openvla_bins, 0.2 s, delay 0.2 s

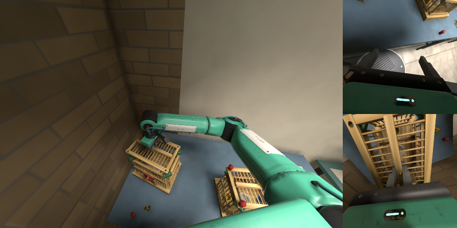R -97 185 622, -1 76 65, -44 58 -69, 15. L -26 569 445, 60 26 75, 75 13 -65, 110. Base. Head -10 40. Camera 810, 0 -76 -65

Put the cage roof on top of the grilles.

128 133 133 128 128 128 0 128 128 128 128 128 128 255 128 128 128 128 128
